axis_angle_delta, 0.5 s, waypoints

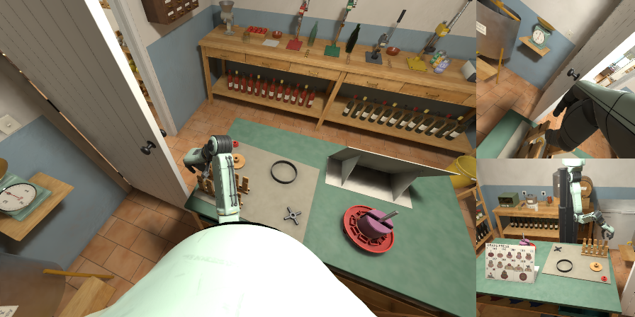R 548 196 180, 0 0 -100, 40 92 0, 18, tips 19 30 148, 20 81 150, 8 52 90, -13 48 79. Base. Camera 104 2 895, 59 2 -80, 3 -100 0

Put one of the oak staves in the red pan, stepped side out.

position: 0.0 0.0 -0.1; gripper: 1.9; thumb: 0.0 -0.1 0.0; index: -0.1 0.1 0.1; middle: 0.0 0.0 0.0; ring: 0.0 0.0 0.0
base: 0.0 0.0 0.0
